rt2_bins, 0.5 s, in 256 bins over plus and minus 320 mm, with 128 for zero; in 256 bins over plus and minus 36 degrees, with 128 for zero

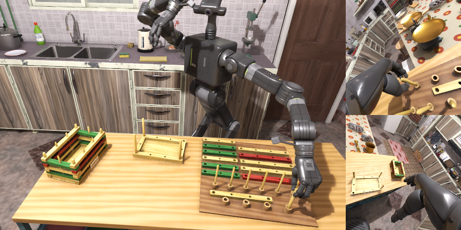R 366 49 502, 0 0 -100, 100 0 0, 96, tips 15 -12 123, 21 106 124, 4 106 125, -13 107 122, -28 104 102. L 341 805 125, 0 0 -100, -61 -79 0, 11, tips 15 -32 124, 24 -59 125, 6 -57 125, -10 -40 66, -21 -39 60. Base. Camera 1053 952 806, -54 -65 -54, -78 63 2

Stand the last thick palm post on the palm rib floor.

0 128 128 128 128 128 128 0 128 128 128 128 128 128 128 128 128 128 128 128 128 128 128 128 128 128 128 128 128 255 128 127 128 128 129 128 128 129 128 128 128 128 128 128 128 128 128 128
